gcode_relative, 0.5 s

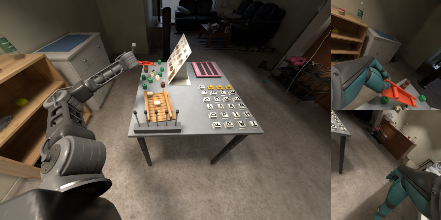R 433 -365 162, 0 0 -100, 100 0 0, 96, tips 15 -12 123, 21 106 124, 4 106 125, -13 107 122. L 351 850 198, 66 55 -51, 68 -72 10, 0, tips 14 -38 124, 23 -50 125, 7 -53 125, -10 -43 56. Base. Head 63 49. Camera 195 70 558, 30 59 -75, 89 -45 0

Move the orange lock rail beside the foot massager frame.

T2 G91 G1 X-1.5 Y-1.1 Z11.0 A-0.4 B2.0 C-2.5 S0.0
